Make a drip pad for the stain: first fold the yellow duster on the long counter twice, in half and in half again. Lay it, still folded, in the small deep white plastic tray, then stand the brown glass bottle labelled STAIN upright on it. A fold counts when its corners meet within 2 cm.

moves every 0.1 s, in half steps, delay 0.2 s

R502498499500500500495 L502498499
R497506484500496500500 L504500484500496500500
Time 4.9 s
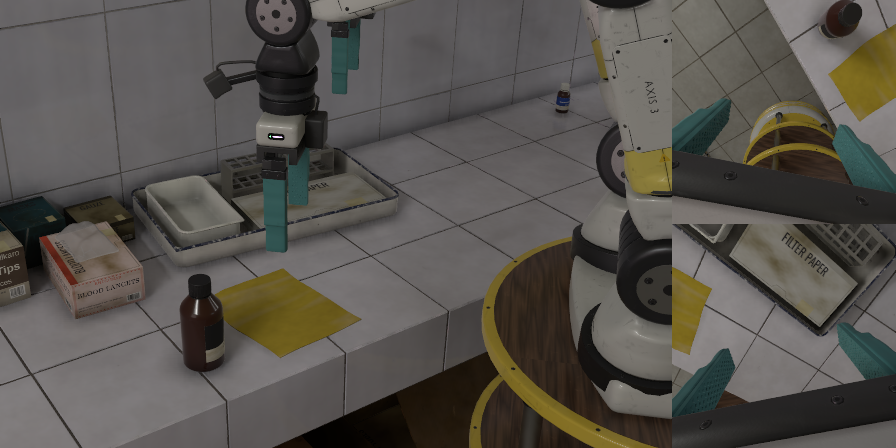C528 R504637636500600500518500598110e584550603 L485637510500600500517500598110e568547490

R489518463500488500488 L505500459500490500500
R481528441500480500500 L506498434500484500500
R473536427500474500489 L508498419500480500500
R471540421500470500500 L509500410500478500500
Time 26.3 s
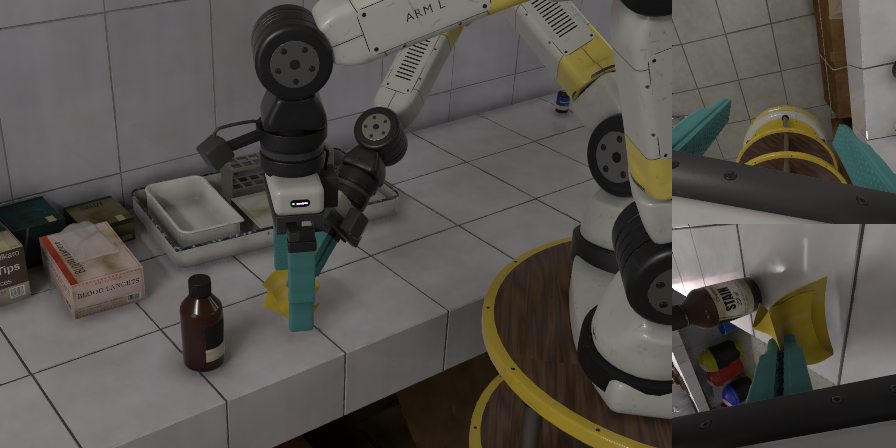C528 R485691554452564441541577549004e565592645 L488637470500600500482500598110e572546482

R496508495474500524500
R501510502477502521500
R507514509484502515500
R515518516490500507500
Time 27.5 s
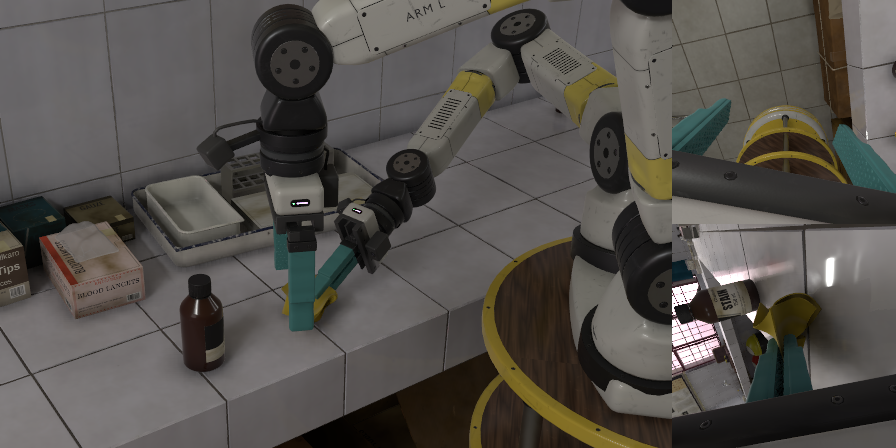C528 R493699565442544431528590534004e587626668 L488637470500600500482500598110e572546482

R527516530524498481500
R526518526527500478500
R521514523526500480500
R512506513515500487500
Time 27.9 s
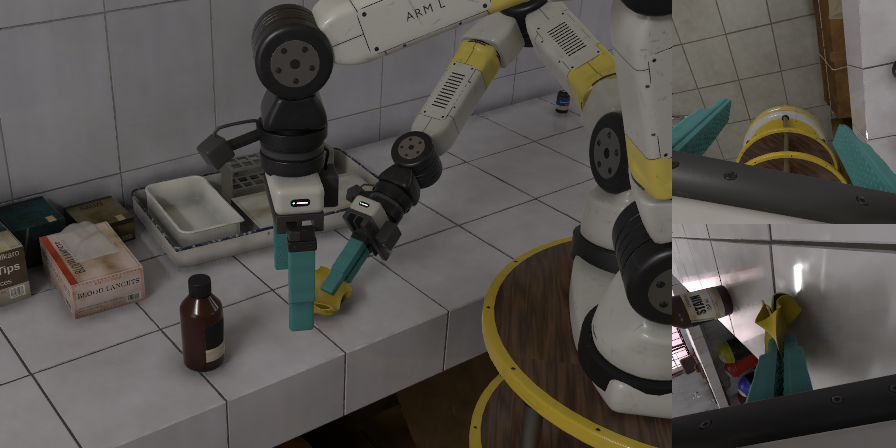C528 R499702572450561439539579547004e582603660 L488637470500600500482500598110e572546482

R506502505
hold
R501500502502500499500
hold
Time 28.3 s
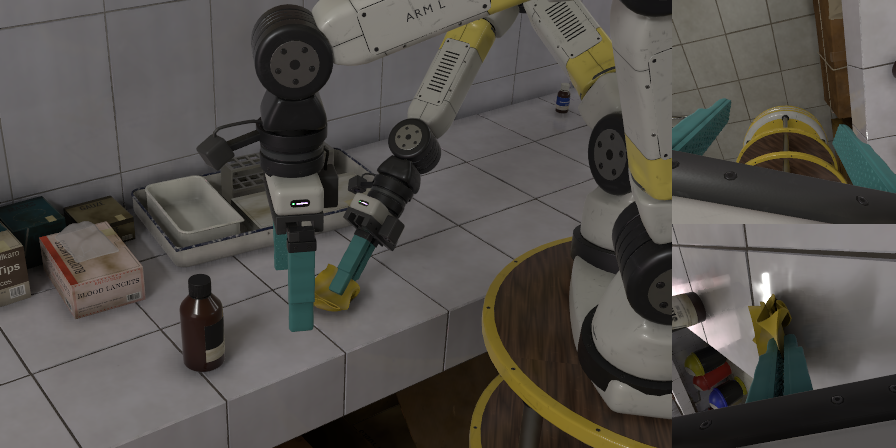C528 R501704574455570445545571554004e579595655 L488637470500600500482500598110e572546482

R502502499
hold
R502492499
R502468499502500499500
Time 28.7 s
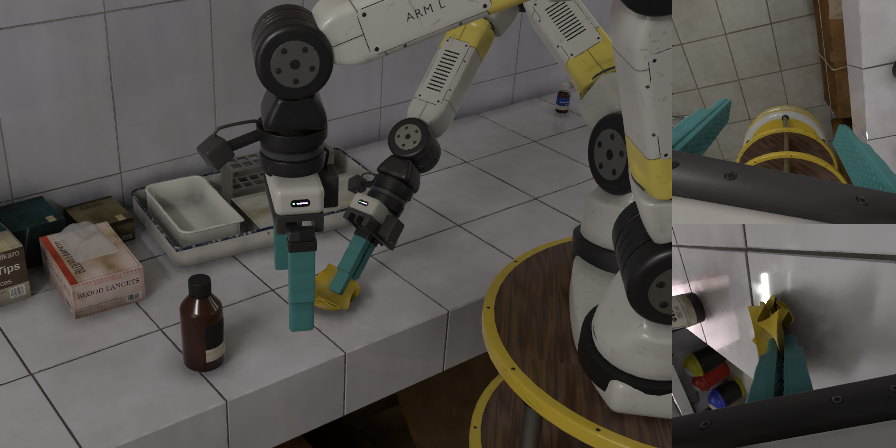C528 R501703574455570445545571554004e579594654 L488637470500600500482500598110e572546482

R499446496
R491436484502500499500
R483440476
R483452476
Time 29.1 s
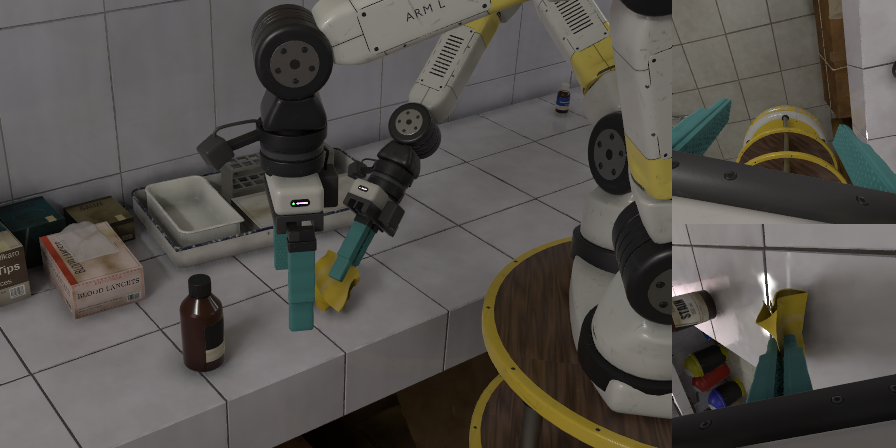C528 R500692573455572447545570555004e581585649 L488637470500600500482500598110e572546482

R486466481
hold
R499494498
hold
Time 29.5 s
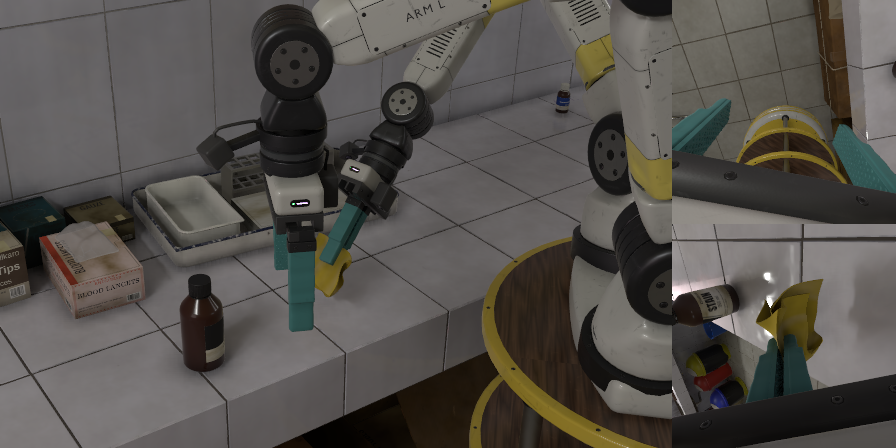C528 R497686569455571446545570555004e581579644 L488637470500600500482500598110e572546482

hold
hold
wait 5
R489506482491500507500
R476514467481500514500
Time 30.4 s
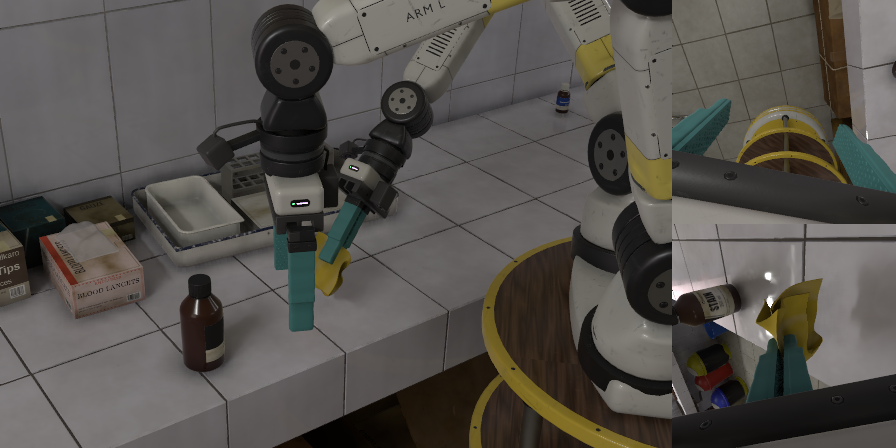C528 R497686569454571446545571555004e581579645 L488637470500600500482500598110e572546482

R471516463478500519500
R471514463478500519500
R473512464478502519500
R474512466478502519500
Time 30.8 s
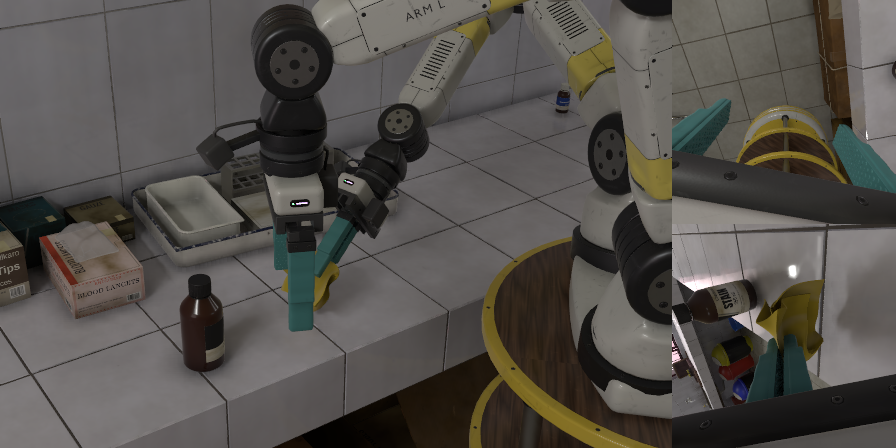C528 R491690562448557437536582544004e577601657 L488637470500600500482500598110e572546482

R480516474480500516500
R492522486485500513500
R510522505492500509500
R522522525
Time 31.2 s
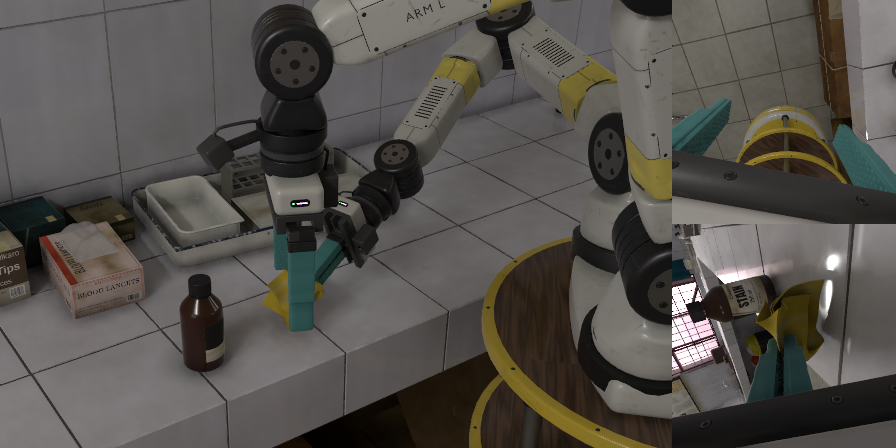C528 R487695557441540430526592531004e577629665 L488637470500600500482500598110e572546482

R530518533501500498500
R533512536505500494500
R534510538510500491500
R533512536513500488500
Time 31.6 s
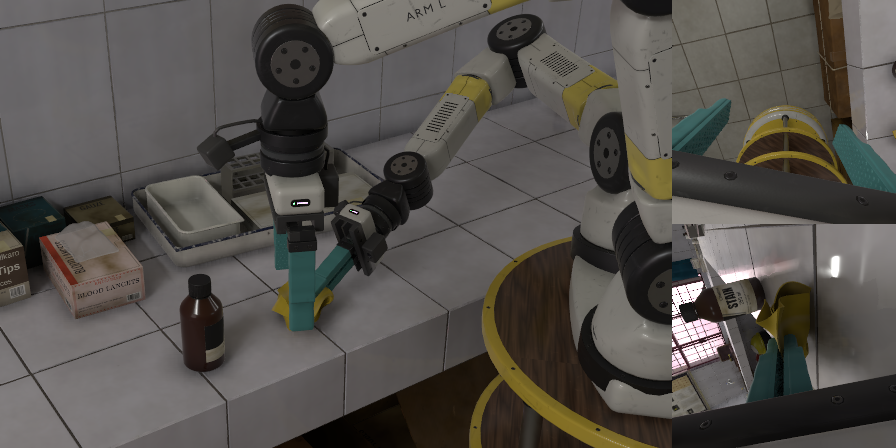C528 R492698563441542430527591532004e586631668 L488637470500600500482500598110e572546482

R530516533520498484500
R530518531526498480500
R527518528525500478500
R521514523522500481518
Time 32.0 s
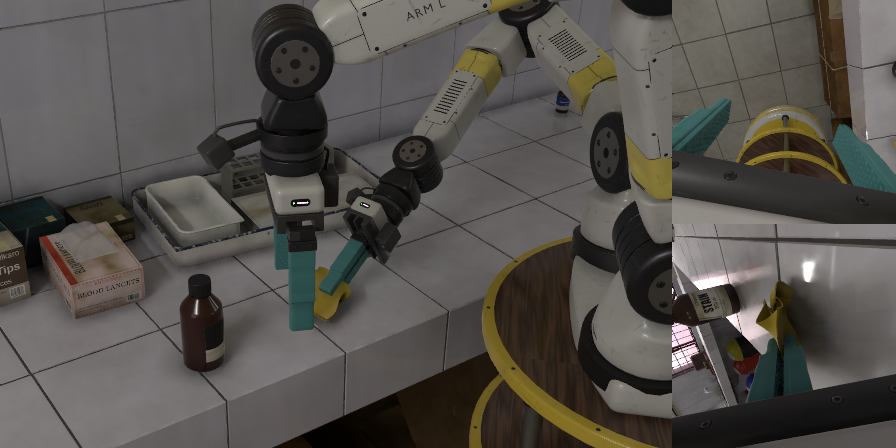C528 R499702571448558437537582544004e585611664 L488637470500600500482500598110e572546482

R509502508514500490500
R496492495
R496494493
hold
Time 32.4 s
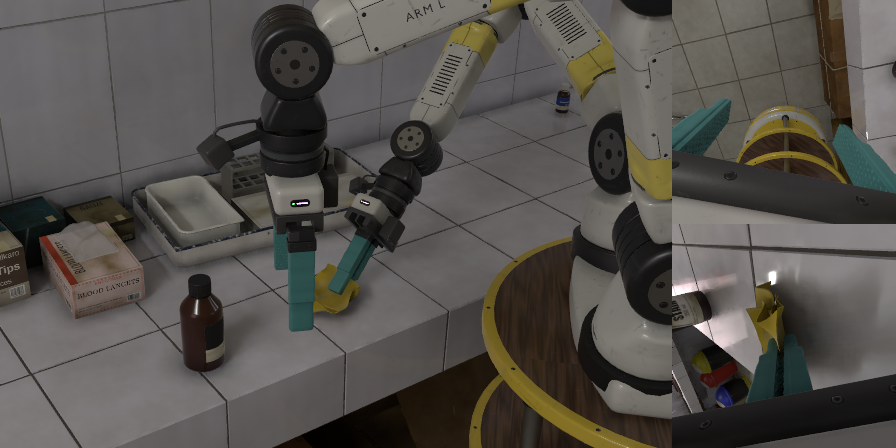C528 R500703573453568443543574552004e580597657 L488637470500600500482500598110e572546482

hold
hold
hold
hold
R503504503500500500478
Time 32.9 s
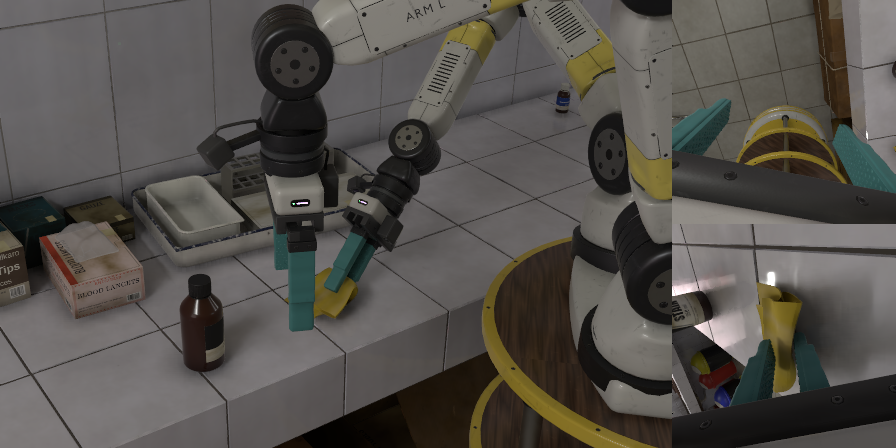C528 R500702573453568444543573552022e579597656 L488637470500600500482500598110e572546482

R506508507
R506506505
R504498501501500498500
R505478503503500497500
R503452503
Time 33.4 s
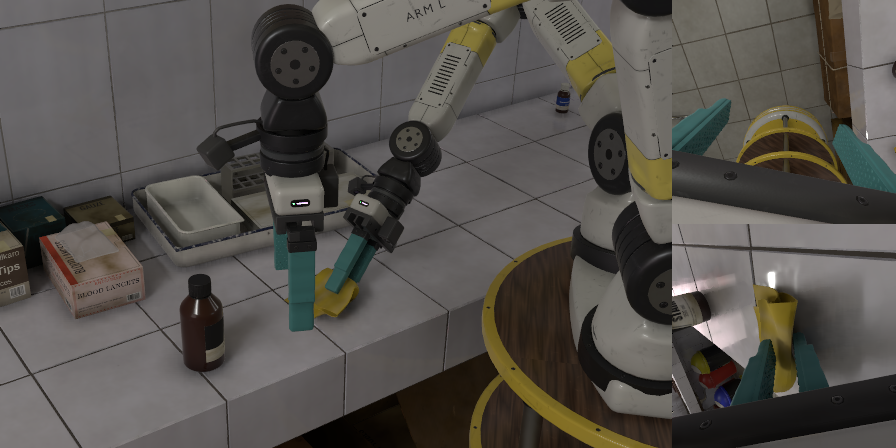C528 R501703574453568443543574552015e580597656 L488637470500600500482500598110e572546482

R499440496503500497500
R491436484503500497500
R486444479
R487458483502500499500
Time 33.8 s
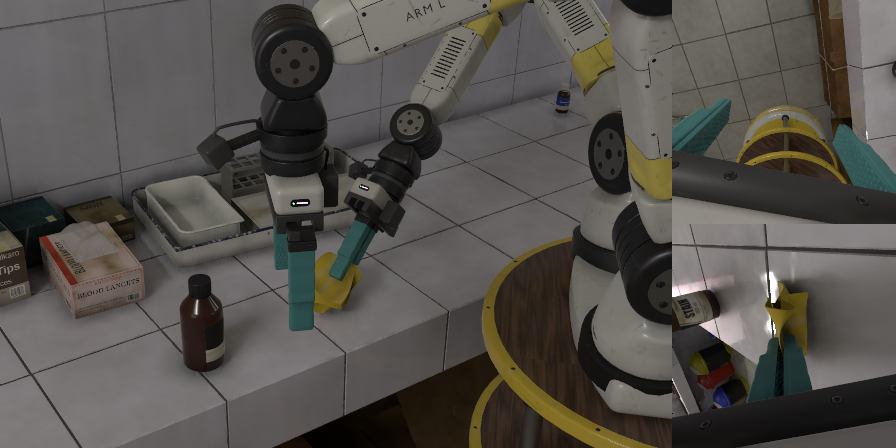C528 R500693573455570445545571554004e583584649 L488637470500600500482500598110e572546482

R493476490
R499492496
hold
hold
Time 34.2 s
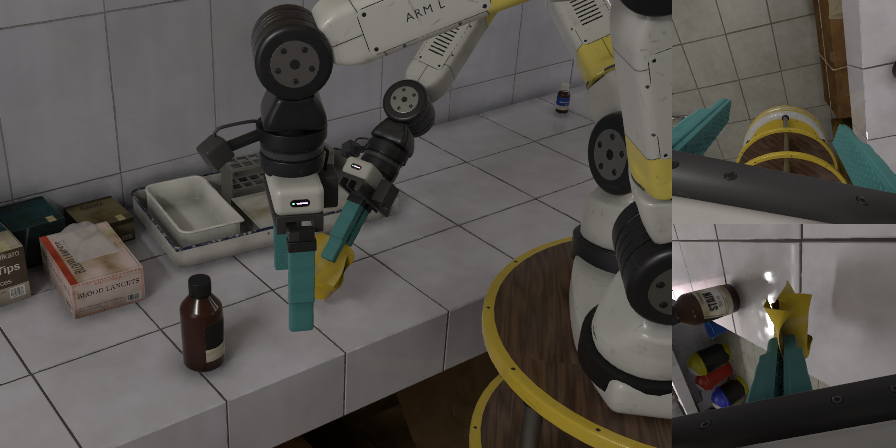C528 R498686570455571446546570555004e582579645 L488637470500600500482500598110e572546482

hold
hold
R499502496507500494500
R495506491515500487500
R494506487522498481500
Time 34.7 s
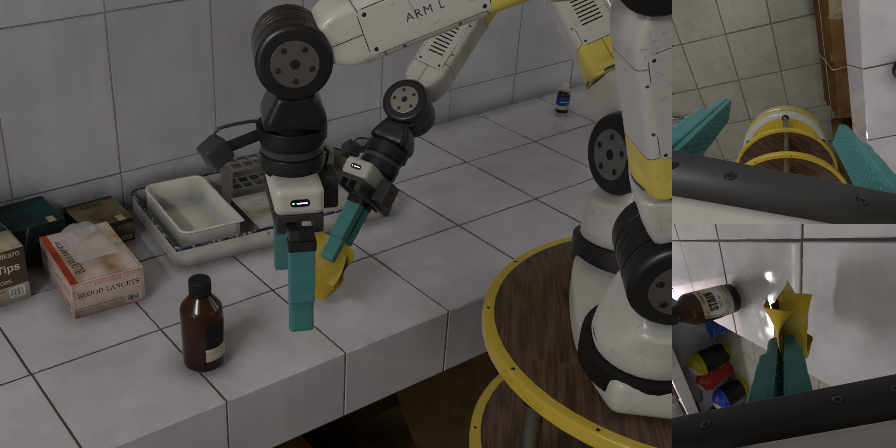C528 R498686570455572446546570555004e581577643 L488637470500600500482500598110e572546482

R494504487526500480500
R492502488526500480500
R490502488527500478500
R490502488529500477500e457468386
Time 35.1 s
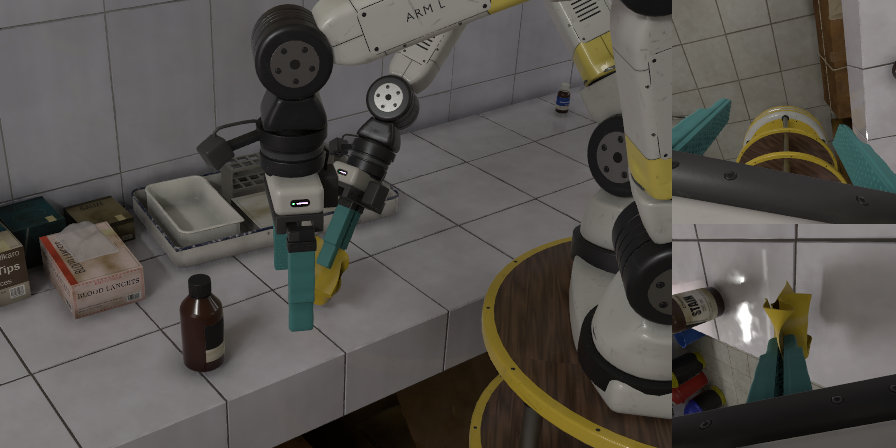C528 R496688568466584458554554565004e571563620 L488637470500600500482500598110e572546482

R492502488529500479500
R493504490529500477500
R493504490529500477500
R493504491527500480500
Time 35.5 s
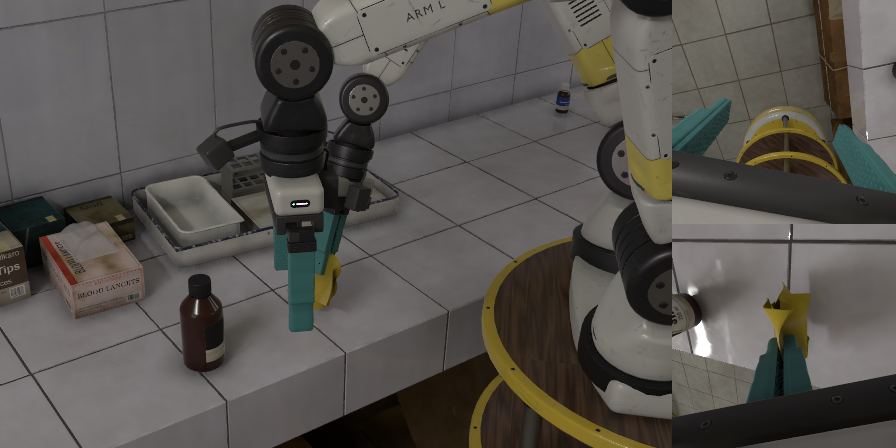C528 R494689565481595476561530574004e562559597 L488637470500600500482500598110e573546482

R495502491524500483500
R496502493519500486500
R496500495516500489500
R501500498509500493500
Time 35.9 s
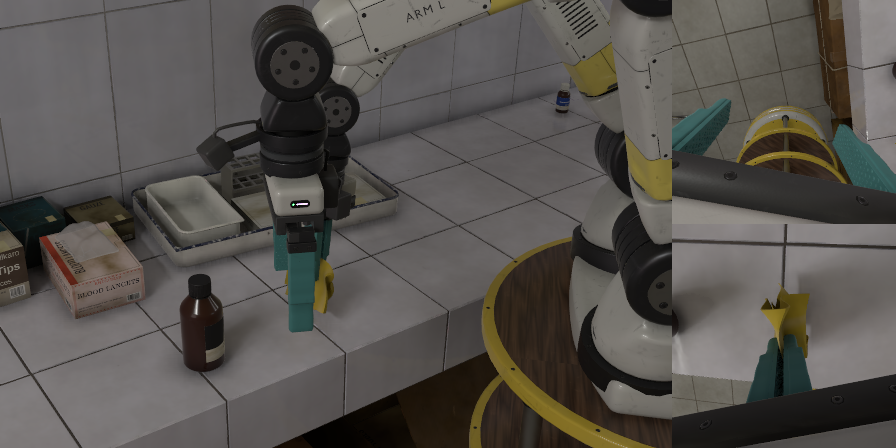C528 R492689563496600494564507577004e555561584 L488637470500600500482500598110e573546482

hold
R502500501
hold
hold
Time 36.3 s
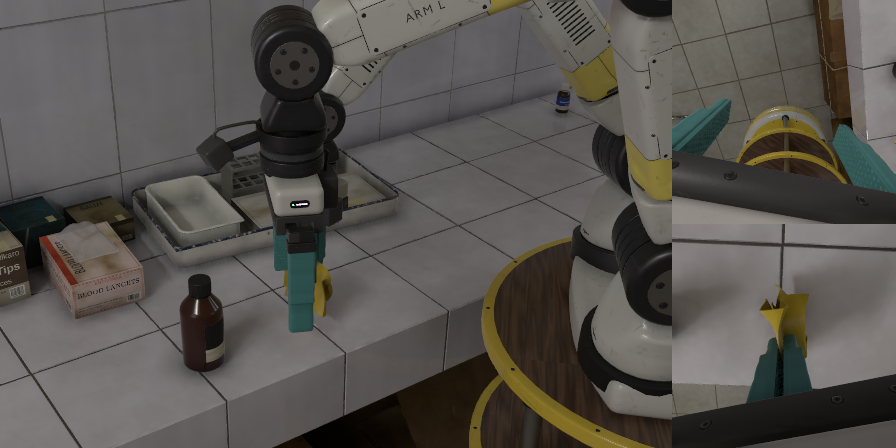C528 R491689562500600500564501577004e554561582 L488637470500600500482500598110e572546482

hold
R491490513501510504500
R478482525503520510500
R470474534502524514500
R467472537501528518500
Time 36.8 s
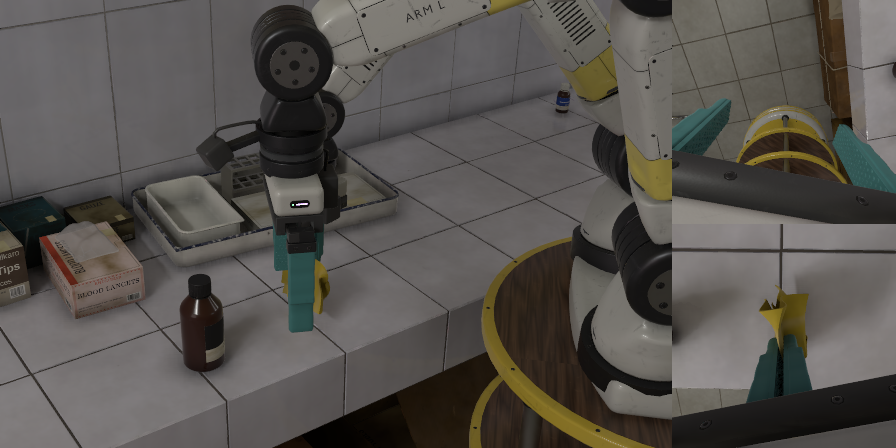C528 R489688565496600501569502572004e555561582 L488637470500600500482500598110e572546482

R464472542501532518500
R463472544503532518500
R459472547503530518500
R458474548503530518500
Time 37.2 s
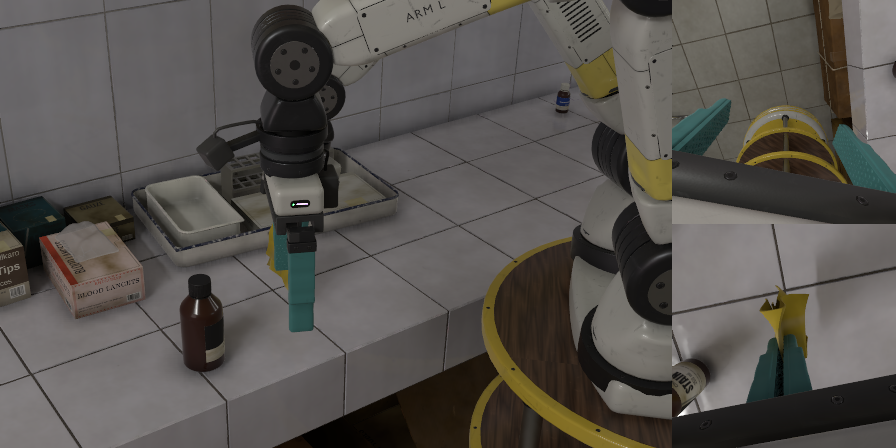C528 R479681575482598505584513553003e559558581 L488637470500600500482500598110e572546482

R457476552501532518500
R456480550501532518500
R465484543503532518500
R473490535503530518500
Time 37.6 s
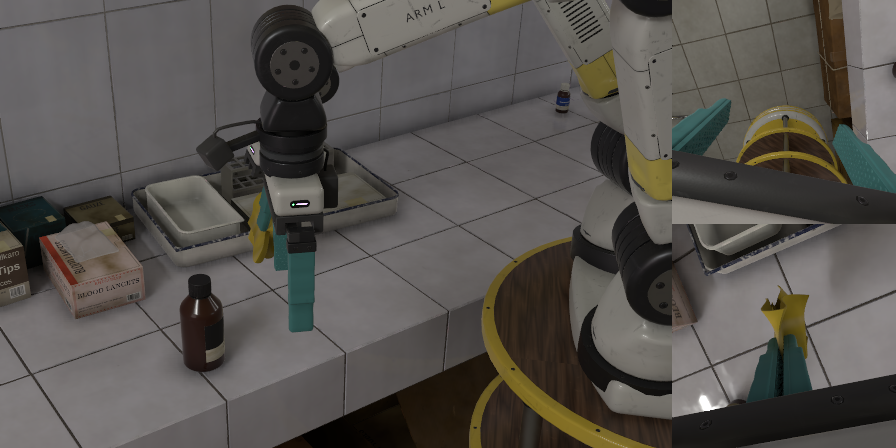C528 R470677585473596510591522534003e559558580 L488637470500600500482500598110e572546482

R474492532504530520500
R473494535503532518500
R471494537501532518500
R470494540501530518500
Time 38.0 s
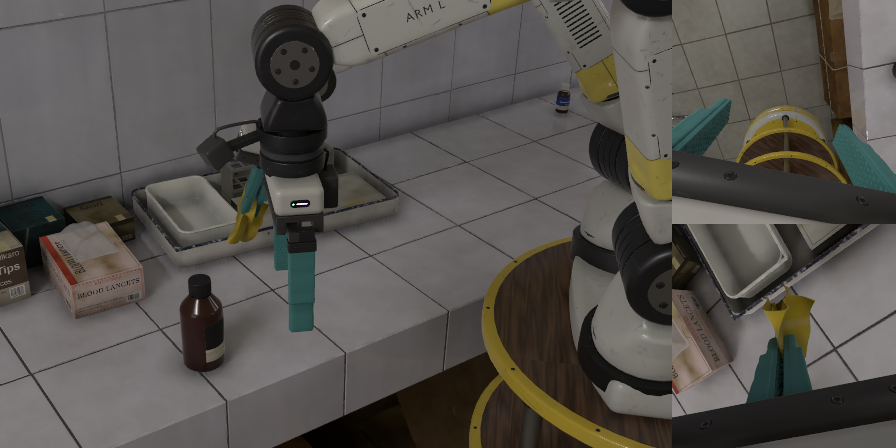C528 R464675592464591520593534513003e558558574 L488637470500600500482500598110e572546482

R468494540503530518500
R467496543503532518500
R467496543504532520500
R467496543504532520500
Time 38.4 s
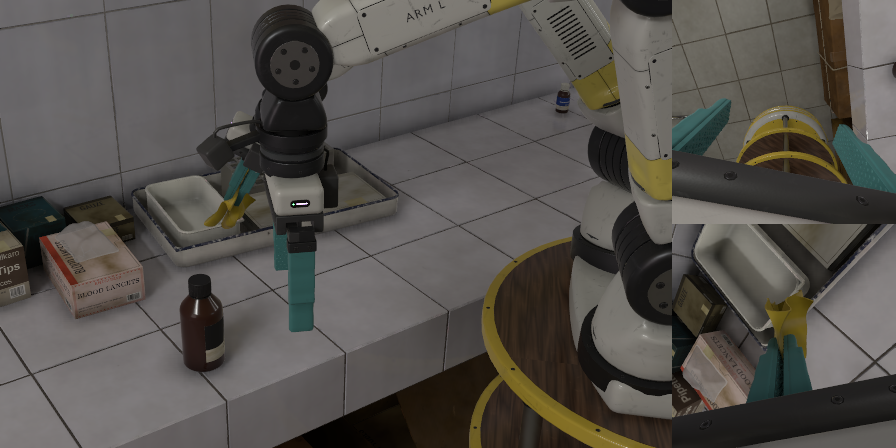C528 R456675601458586530588546491003e553562566 L488637470500600500482500598110e573546482

R469496542501532518500
R469496544501530518500
R469496544503530518500
R469496542503532518500
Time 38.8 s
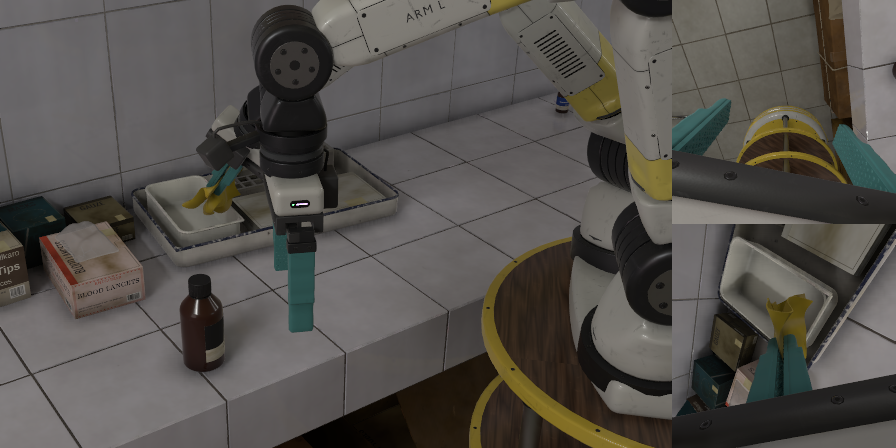C528 R448674612455578543575559470003e547569557 L488637470500600500482500598110e573546482

R469496542504532520500
R469496544504530520500
R471496544503530518500e462552484
R471496544501530518500e462554490
